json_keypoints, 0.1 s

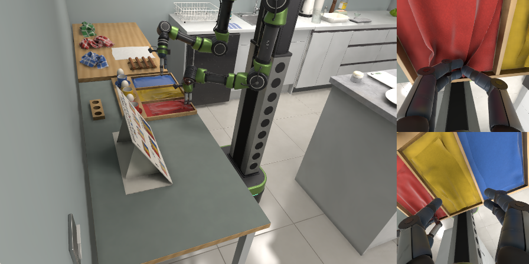R 432 -263 952, 0 0 -100, -37 -93 0, 79, tips 0 -49 146, 12 47 147, -12 47 147. L 342 -65 826, -2 -6 -100, -18 -98 6, 0, tips 0 6 140, 12 -8 143, -12 -8 142. Base. Camera 875 1280 1685, -34 -73 -60, -93 37 8
{"right": {"points": [432.8, -262.6, 1071.5, 450.7, -216.6, 951.4, 414.2, -308.6, 951.6], "thumb": [0.0, -48.6, 145.7], "index": [11.5, 47.3, 146.7], "middle": [-11.5, 47.4, 146.5]}, "left": {"points": [343.8, -58.4, 946.3, 339.9, -75.3, 827.1, 343.5, -55.6, 825.9], "thumb": [0.0, 5.6, 140.0], "index": [11.5, -7.8, 142.6], "middle": [-11.5, -8.0, 142.5]}, "base": [0.0, 0.0, 0.000]}

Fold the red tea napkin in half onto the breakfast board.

{"right": {"points": [432.9, -262.6, 1071.4, 450.9, -216.5, 951.3, 414.2, -308.9, 951.5], "thumb": [0.0, -48.9, 145.7], "middle": [-11.5, 47.8, 146.5]}, "left": {"points": [344.7, -53.3, 945.7, 340.0, -75.6, 827.0, 345.1, -48.0, 825.0], "thumb": [0.0, 13.6, 144.0], "index": [11.5, -13.8, 145.6], "middle": [-11.5, -14.0, 145.5]}, "base": [-0.1, 0.0, -0.001]}
